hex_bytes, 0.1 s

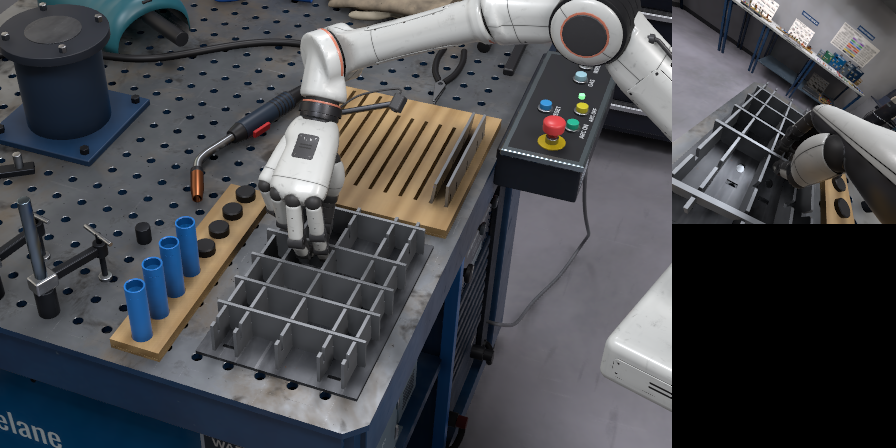R -27 1076 1263, 4 100 -8, -38 -6 -92, 0, tips 22 57 176, 34 77 178, 10 77 178, -14 61 79, -31 60 72. Base. Camera 1129, 0 63 77, 100 0 0

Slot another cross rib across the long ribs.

7FE80A812800800800FFF800800800800800800800800800800800800800800800800800800
